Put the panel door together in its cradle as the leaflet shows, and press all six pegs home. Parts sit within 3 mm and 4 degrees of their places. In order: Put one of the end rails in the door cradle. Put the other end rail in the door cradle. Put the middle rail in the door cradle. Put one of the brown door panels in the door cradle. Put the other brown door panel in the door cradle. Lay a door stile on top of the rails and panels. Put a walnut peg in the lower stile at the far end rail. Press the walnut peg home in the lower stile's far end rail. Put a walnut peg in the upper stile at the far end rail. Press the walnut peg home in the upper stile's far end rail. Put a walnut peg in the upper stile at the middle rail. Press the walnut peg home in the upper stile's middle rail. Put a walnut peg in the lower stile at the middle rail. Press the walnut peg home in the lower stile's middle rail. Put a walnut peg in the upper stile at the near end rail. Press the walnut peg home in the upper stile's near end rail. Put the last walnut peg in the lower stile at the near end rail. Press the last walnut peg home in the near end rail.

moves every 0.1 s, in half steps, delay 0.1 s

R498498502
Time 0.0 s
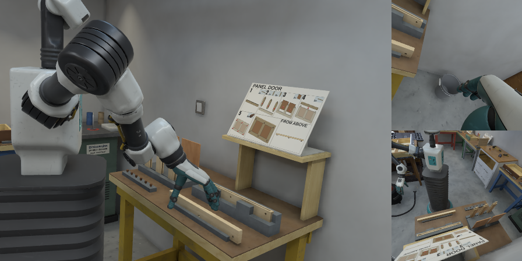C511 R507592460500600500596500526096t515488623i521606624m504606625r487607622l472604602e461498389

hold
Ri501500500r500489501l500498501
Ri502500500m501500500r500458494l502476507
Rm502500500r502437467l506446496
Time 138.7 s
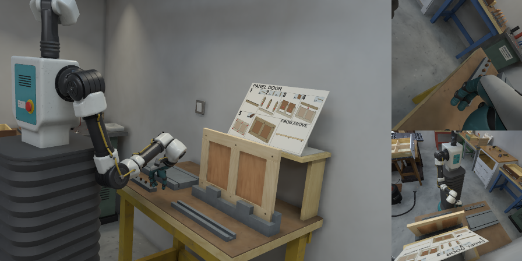C511 R467636607510599514419500558038t515520624i523573625m506573625r490540566l478539560e432600532

hold
hold
B501500505
B503499518
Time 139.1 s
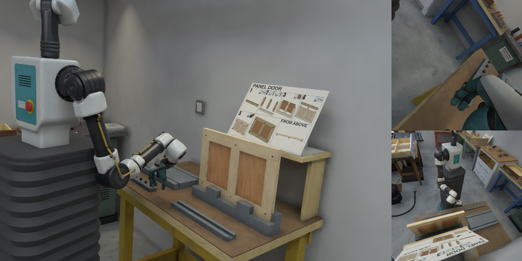C511 R467636607509599514418499558038t515520624i523573625m506573625r490540566l478539560e432600532

B507498535
B510497550
B511497558
R501500504 B511497559
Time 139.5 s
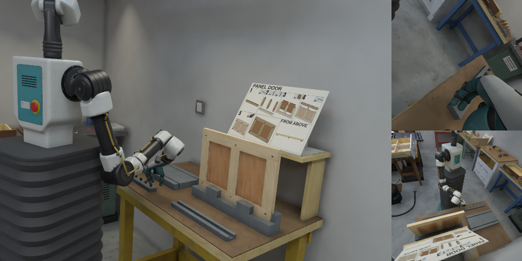C511 R461636620508599515412499548038t515520624i523573625m506573625r490540566l478539560e436600539

B511497553
B508497540
B504499522
hold
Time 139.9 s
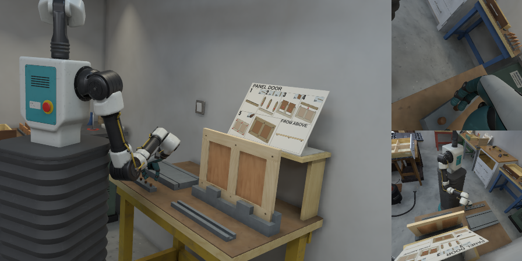C511 R454636635505599516406499535038t515520624i523573625m506573625r490540566l478539560e439600552

hold
hold
hold
hold
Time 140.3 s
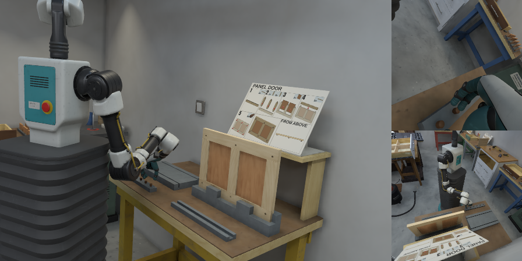C511 R453636635505599516406499534038t515520624i523573625m506573625r490540566l478539560e439600553

hold
hold
hold
hold
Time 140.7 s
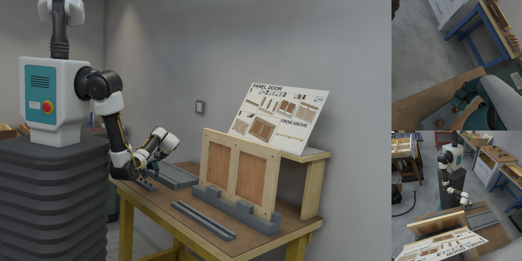C511 R453636635505599516406499535038t515520624i523573625m506573625r490540566l478539560e439600553

R500510500t500502500i500499500
R504522501t500508499i500496500m500497500r500500498l501501498
R504528501500500498500t500503500i500499500m500499500r500500499l501500500
R502528502502500498500t500508498i500496499m500496499r500500498l500501499
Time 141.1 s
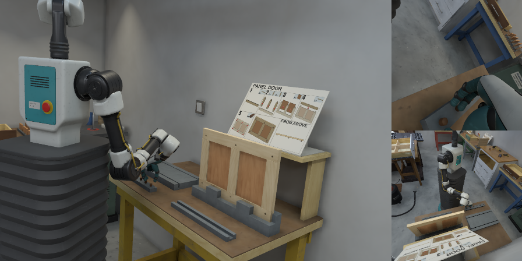C511 R454639635505599516406499535032t515524624i523571625m506572625r490540565l479539559e439600553

R498524500t500501500i500498500m500499500r500500501l500500501
R498518500t499498500i501500500
R498508500
R498502500t500497501i500501500
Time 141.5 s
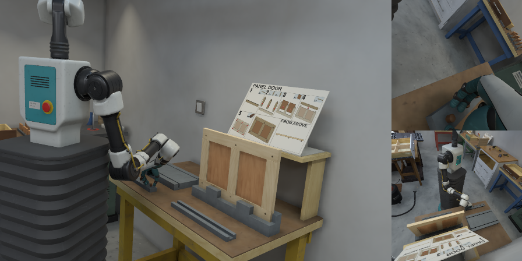C511 R454644635506598516406500535029t515526624i524570625m506570625r490540566l479539560e438600553

hold
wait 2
Rt500506500i500496500m500496500
hold
Ri500496500m500496500
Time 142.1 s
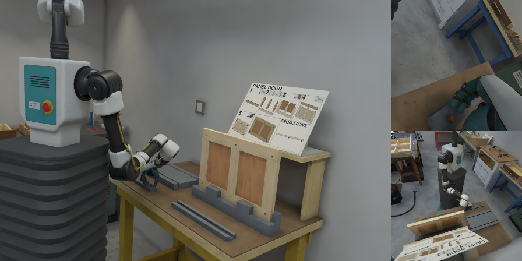C511 R454644636506598517406500535027t515526625i523569625m506568625r490540566l479539560e438600553

Rt500505500i500496500m500496500
Rt500504500i500496500m500496500
Rt500504500i500496500m500496500
Rt500505500i500496500m500496500
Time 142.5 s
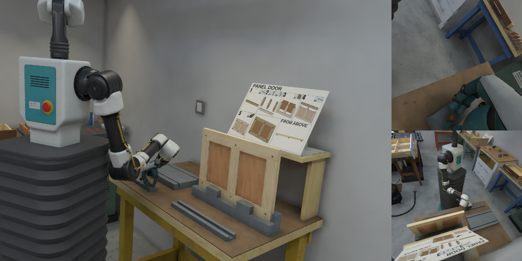C511 R454644636506598517406500535016t515532625i523564625m506563625r490540566l479539560e438600553

Ri500496500m500496500
Rt500505500i500495500m500496500
Rt500500499i500495500m500496500
Ri500495500m500496500
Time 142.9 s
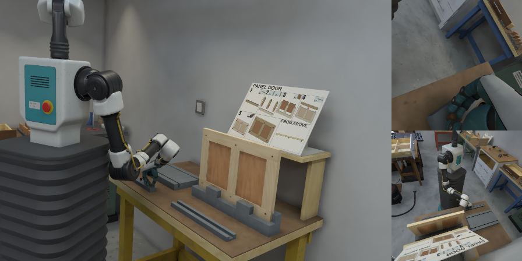C511 R454644635506598517406500535009t515535625i524559626m506559625r490540566l479539560e438600553

Ri500500499m500496500
Rm500496500
Rt500500501i500502500m500496500
Rt500502500i500499500m500500499
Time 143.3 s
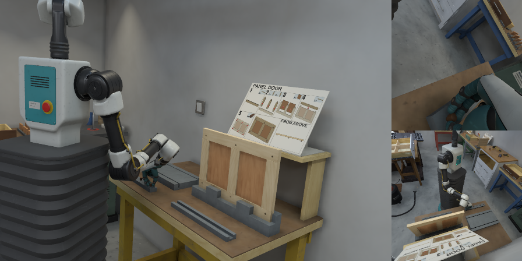C511 R454644636506598517406500535008t515533624i524558625m506554625r490540566l479539560e438600553

Rt500507498i499496499m500499498r500500498l500500498
Ri499495499m500498499r500500497l501500497
R498494500
R500470500500502500500t501507498i499495499m500497499r500500497l501501497
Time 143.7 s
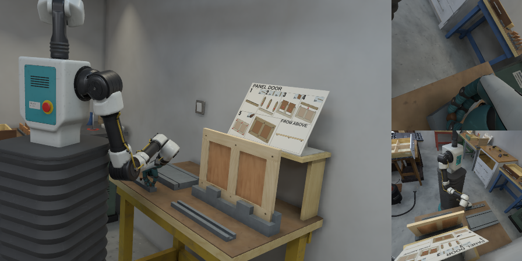C511 R454644635506598516406500535005t515535624i524557625m506553624r490540564l479539557e438600553

R506446497498504500500t501508498r500500497
R532438485494510499500t501509497i499494498m500497498l500500498
R562446470490516500500t501510497r500500497l500500498
R594468454483520495500i499493498m500497499l500500498
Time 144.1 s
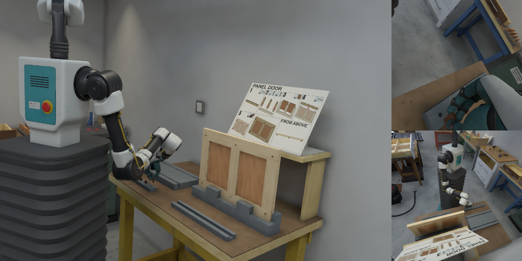C511 R459635633507599514408501539003t515536624i524557626m506552624r490540561l479540555e442599552

R612490443478520489500t502510497i499492497r500501497l500501498
R620508438475516482500t502510497i498492497m500497499l500501498
R617516436474510476500t502511497i498491497m499497499
R615522433473502470500t502512497r500501499l500501499
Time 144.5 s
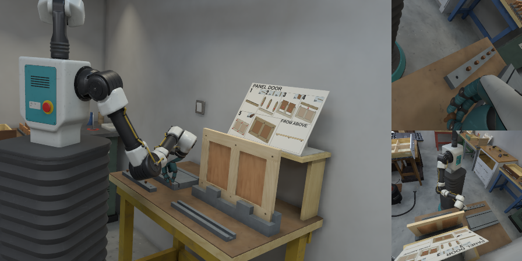C511 R483634621517598496415517549002t515537624i524557626m506551624r490541557l478541552e459594545

R612524429474496468500t503512496l500501499
R609524425476488465500t503512496i497489496m500497499r499501499
R608524419478480463500i497488496r499501499
R603524412480472463500
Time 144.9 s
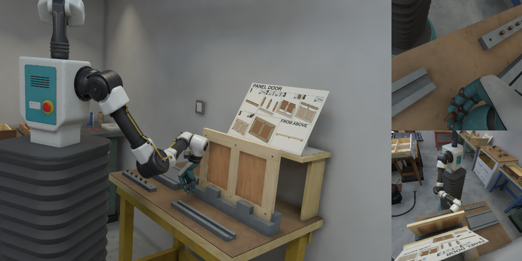C511 R507639606539590481419543540000t514538624i524558626m505549623r490542556l478542551e467590543

R602520406481468460500
R595514401481462459500
R589510398483458456500
R580506396480456455500
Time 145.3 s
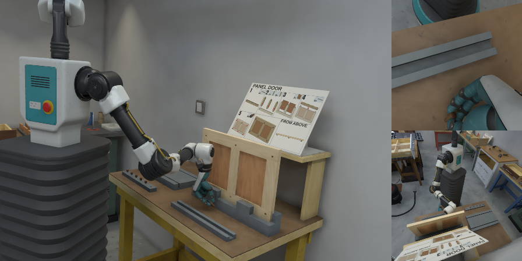C511 R530643586566573483429568515000t514538624i524557626m506549623r490542556l478542551e470587533

R572500397478456455500
R563492405473458456500i497487495m500499500r500501500
R558486411466462455500
R554478418461464460500
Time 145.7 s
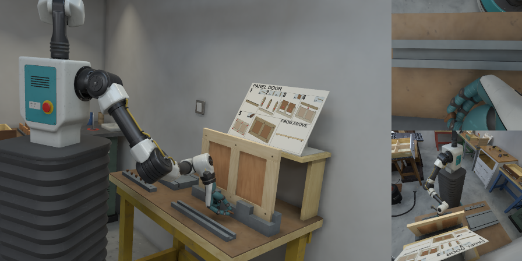C511 R546642566589546497454587483000t514538624i524557626m506549624r490543556l478542551e472583514

R550472423456466465500
R548468431449468472500
R541468443446468478500
R532468450445466485500
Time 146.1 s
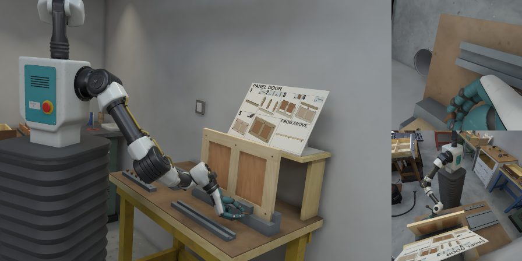C511 R558636551596525508483583446000t514538624i524557626m506548624r490543556l478542551e471579505

R523472458447464486500
R516480461449462486500
R510484464450460482500
R505492469454458479500
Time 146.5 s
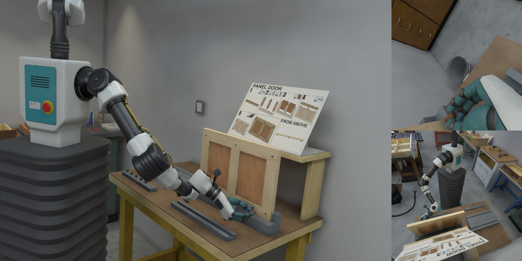C511 R563631542594522525509557418000t514538624i524557626m506548624r490543556l478542551e471575499

R502500473458454478500t504511496i497486494
R503508479464452478500
R508514489470454479500
R517520503481462483500
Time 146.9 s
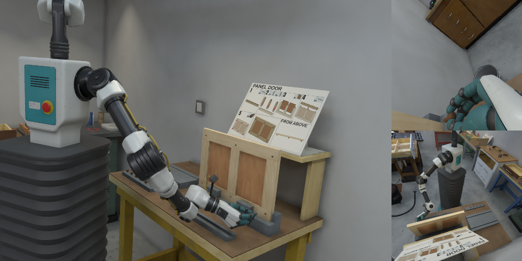C511 R564632538585518550544528415000t514537624i525556626m506548624r490543556l478542551e468572492

R525520518488472488500
R533512529493484495500
R534502533498494498500
R522496523
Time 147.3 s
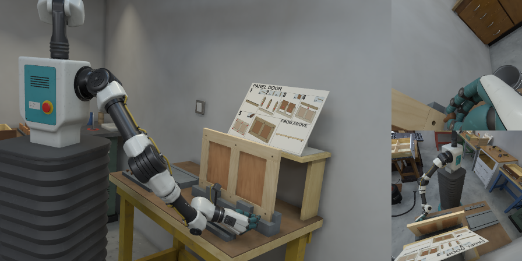C511 R570636542576516562560518422000t514537624i525556626m506548624r490543556l478542551e469576496

R508496509t505510498i496489496m500502501
Rt505508498i497491497m501503501
hold
Ri498489496
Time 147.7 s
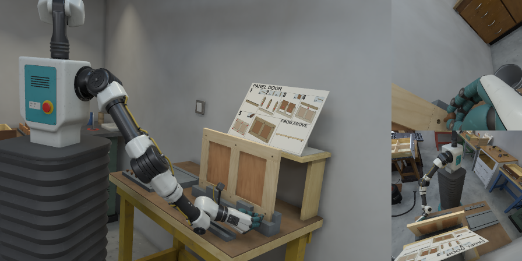C511 R572636544577516562560518422001t515537624i524557626m506549624r490543556l478542551e470577500

Rt503508498
hold
R499494506
hold
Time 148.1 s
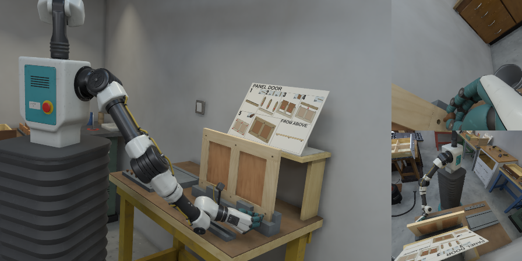C511 R572636544577516562560518422002t516537624i525557626m506550624r490543556l478542551e470577500

hold
hold
R499498504
R501498508500504498500
R504498510502506498500
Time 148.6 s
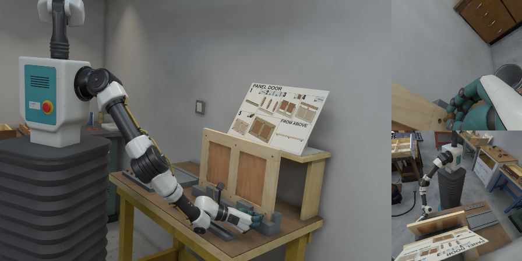C511 R572636544577516562560518422002t516537625i525557626m506550624r490543556l478542551e470577500

R506498511
R504498510502504498500
R503496508
R503496506
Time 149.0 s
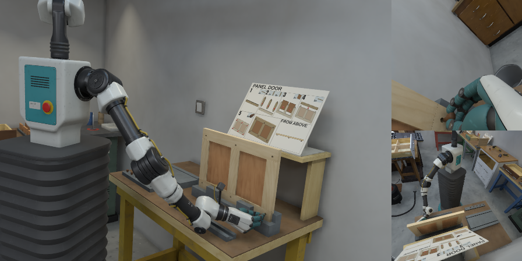C511 R573636546579514560557518420002t516537625i525557626m506550624r490543556l478542551e469579503

R503494508
R503494508
R503496506
R503496506
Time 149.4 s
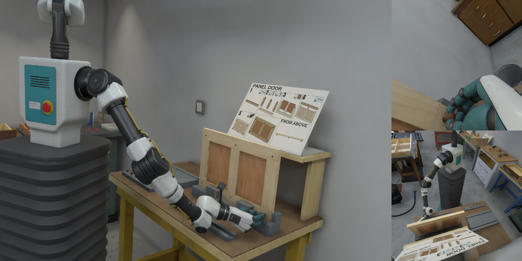C511 R574636547579514559557518420002t516537625i525557626m506550624r490543556l478542551e470580505

R503498508
R501498508
R503498508
R506496509t503510497
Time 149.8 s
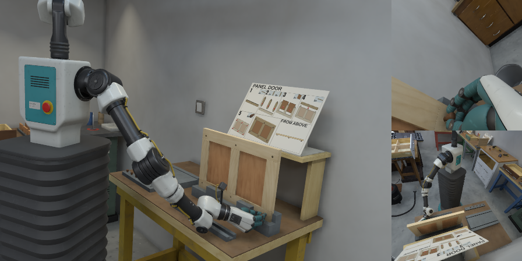C511 R575636547579514559557518420002t516537625i525557626m506550624r490543556l478542551e470581506

R506496511t503511496i497488495m500499500
R506496511t503513496
Ri496487495
hold
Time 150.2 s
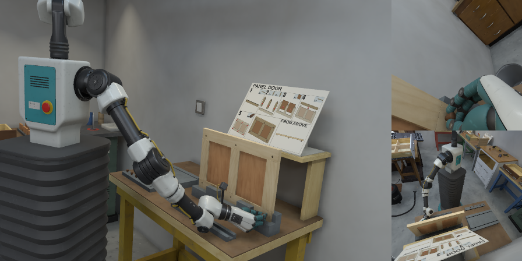C511 R576636548579514559557518420001t515537624i525556626m506550624r490543556l478542551e470581508

Rt504512496i497488496
hold
Rt503510496i497490496
Rt501504499i498496499
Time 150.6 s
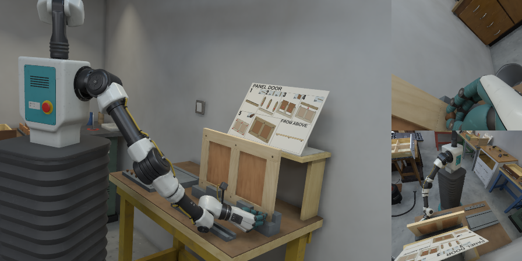C511 R576636548579514559557518420001t516537624i525557626m506550624r490543556l478542551e470581508

R499494504t500499500i499501500m500501500
R498496502t500497500i500503500m500503500
R498496500t500495500i500504499m500505500
R496496499t500488500i500511499m500516500r500498503l501498502
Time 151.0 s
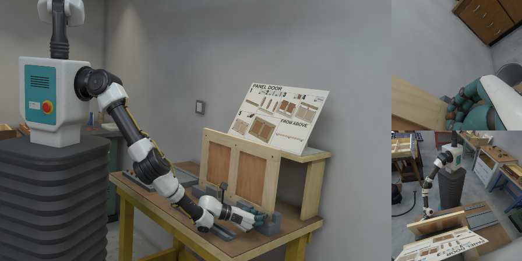C511 R576636548579514559557518420006t515535624i524560626m506551624r490543556l478542551e470581508

R493494497t500491500i499510499m500520500r500497504l501498503
R489494496t500495500i499505500m500513501r500498506l501498506
R485494492m500504501r500500504
R489496484495500497500i500498500r500500503l500499503
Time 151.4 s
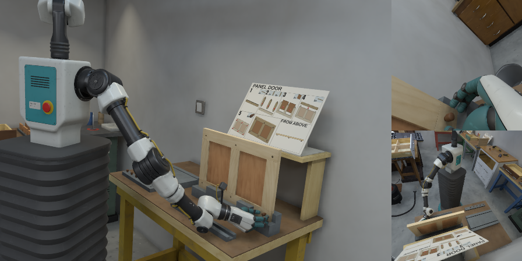C511 R575636547579514559557518420028t515526624i523569625m506569625r490540561l479539556e470581507

R498496478491500493500m500498500r500500502l500500502
R506496477489500492500r500500502l500500502
R511494480488500490500r500500502
R508494489r500500502
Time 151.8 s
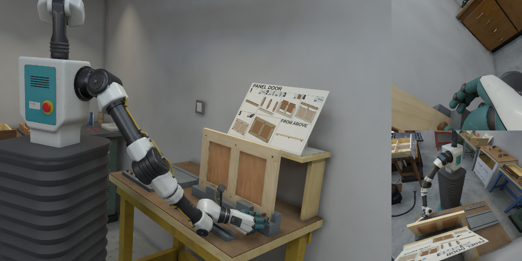C511 R575636542580514559558510419026t515526624i524567625m506567625r490540564l478539559e470580505

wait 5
R496496503
hold
hold
hold
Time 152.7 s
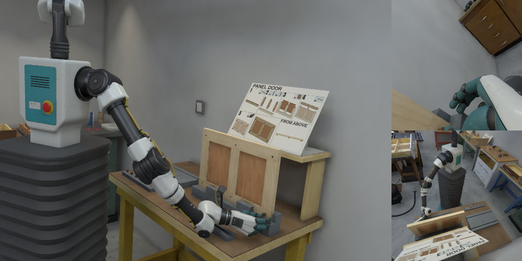C511 R576636541580513558558508419026t515526624i524567625m506567625r490540566l478539559e470580506

R498496502
R503496506
R507496507
R508496509
R510496511t500501500
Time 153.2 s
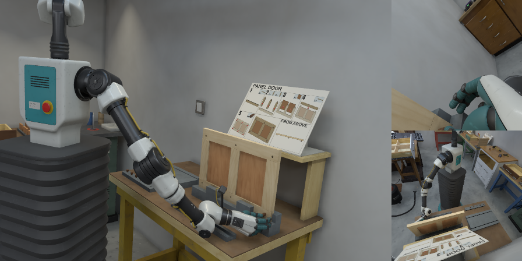C511 R577636541580513558558508419027t515526624i524567625m506567625r490540566l478539559e471581507

R512496514
R515494516
R517494517
R517494517
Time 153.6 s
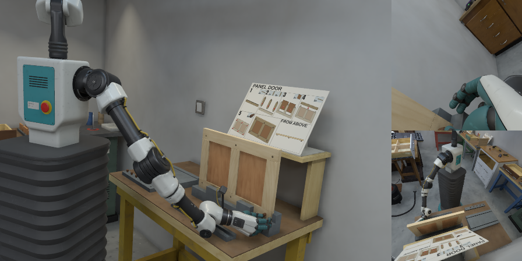C511 R577636542580513559558508419026t515526624i524567625m506567625r490540566l478539559e471581509

R498498500
R494496499
hold
hold
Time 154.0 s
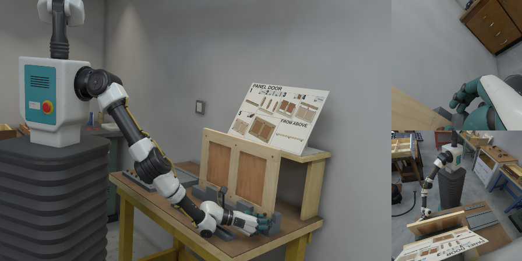C511 R578636543580513559558508419026t515527624i524567625m506567625r490540566l478539559e471581509

hold
hold
R480494487t500497500i500503500m500503500
R461494474
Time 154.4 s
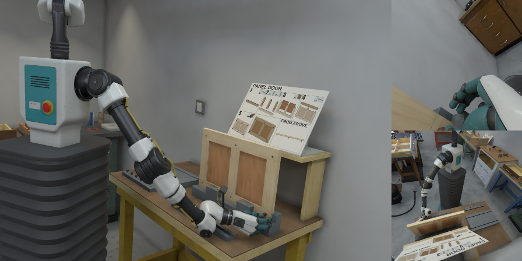C511 R578636542580513558558508419026t515527624i524567625m506567625r490540566l478539559e471581509

R450488480497500505500t500497500
R445480499496500511500
R438478528499506520500
R431480552502512526500
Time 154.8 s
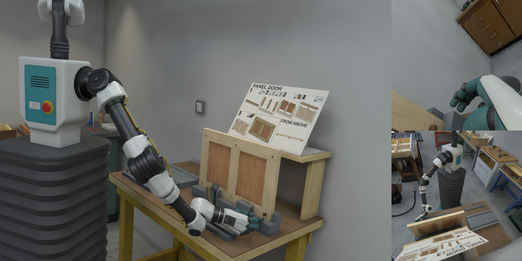C511 R567634539580519557557509418032t515523624i524570625m506570625r490540566l478539559e468577497

R421486576507520533500
R412492593513526540500
R410496606517530544500
R411502610520532545500
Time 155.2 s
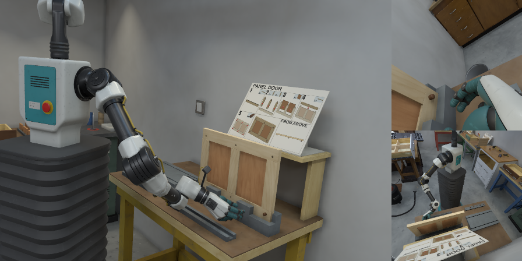C511 R550633554580536547539528412032t515523624i524570625m506570625r490540566l478539559e465577493

R413508611521536543500
R413510615523538541500
R416512617523544539500
R420514616522548537500
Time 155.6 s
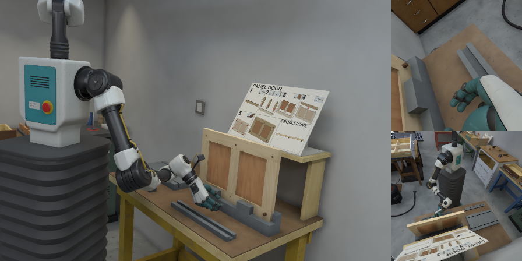C511 R532636576577554534505548413032t515523624i524570625m506570625r490540566l478539559e455592512

R422514616521552531500
R425510610519554527500
R427510601516554524500
R429510599516556522500
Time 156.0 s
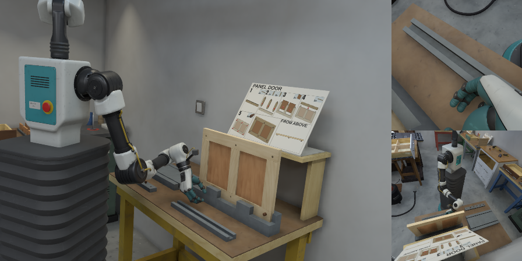C511 R516639597573567514462556426032t515523624i524570625m506570625r490540566l478539559e447599544

R430510594513558520500
R434506590511558520500
R435504584510558523500
R434500580510556525500
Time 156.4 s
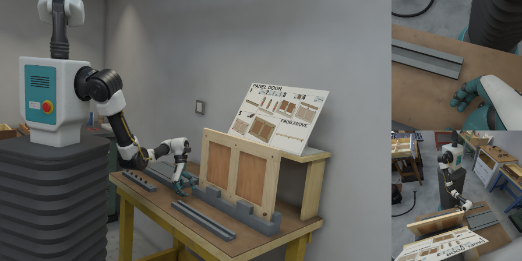C511 R501642616563577492429554454032t515523624i524570625m506570625r490540566l478539559e444594569

R431496572513554528500
R429492564517552532500
R422486557522550533500
R417478550526546534500
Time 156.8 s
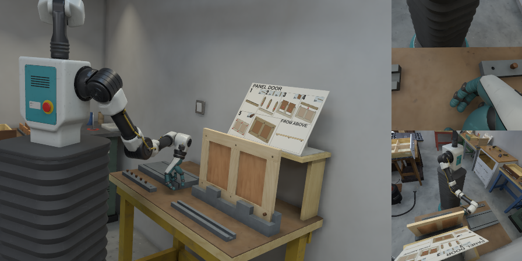C511 R486643631540589479408539491032t515523624i524570625m506570625r490540566l478539559e446586582

R404466542528542534500
R394454535529538532500
R387452531527530528500
R383456525524524524500
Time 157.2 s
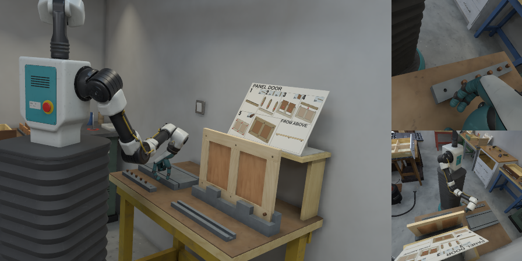C511 R465636640514599489404516524032t515523624i524570625m506570625r490540566l478539559e444589577

R400482520517516517500
R425516514510508513500
R457540509505504507500
R482550501
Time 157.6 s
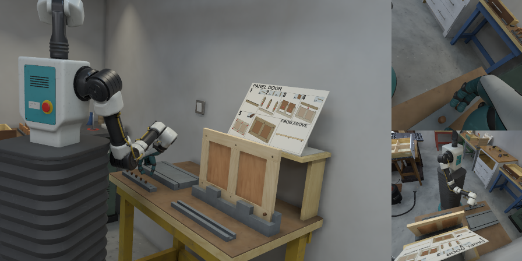C511 R446635645501600499406502534032t515523624i524570625m506570625r490540566l478539559e434595572

R496534499
R498514498
R498500498
hold
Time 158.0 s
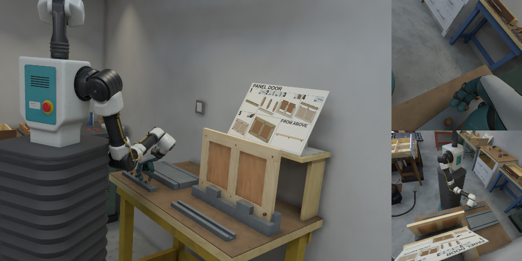C511 R445641645501600499406501535032t515523624i524570625m506570625r490540566l478539559e432595571

hold
hold
hold
R499498496
hold
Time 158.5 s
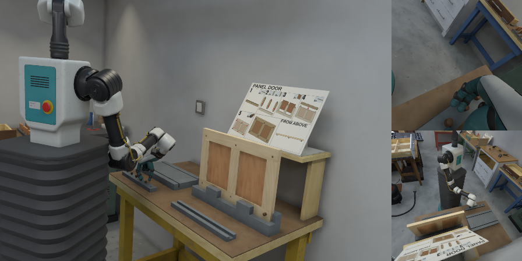C511 R445641645501600500406501535032t515523624i524570625m506570625r490540566l478539559e432596570

hold
hold
R500504502
R503512504500500502500
R503514504
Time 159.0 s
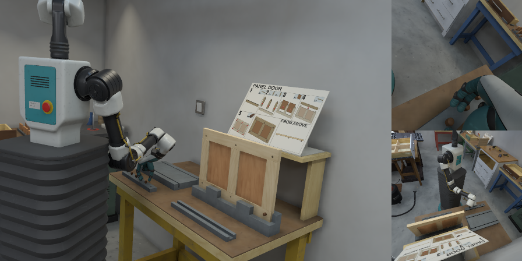C511 R445642644501600500406501535032t515523624i524570625m506570625r490540566l478539559e433596570

R500512502
R498504502502500500500
hold
hold
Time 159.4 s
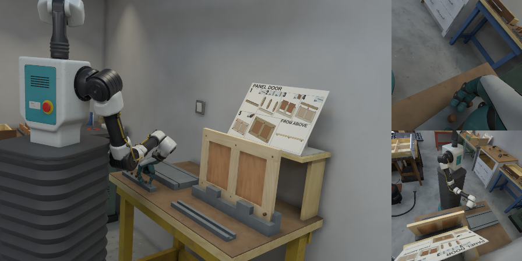C511 R446645645500600500406500535032t515523624i524570625m506570625r490540566l478539559e434595571

hold
R498498498t500505500i500495500m500495500
hold
Rt500505500i500495500m500495500
Rt500504500i500495500m500495500
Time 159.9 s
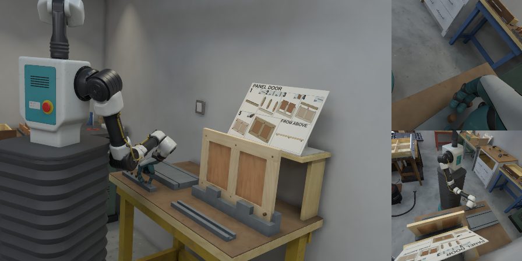C511 R446645645500600500406500535025t515527624i524567625m506567625r490540566l478539559e434595571

Rt500504500i500495500m500495500
Rt500504500i500495500m500495500
Rt500504500i500495500m500495500
Rt500504500i500495500m500495500
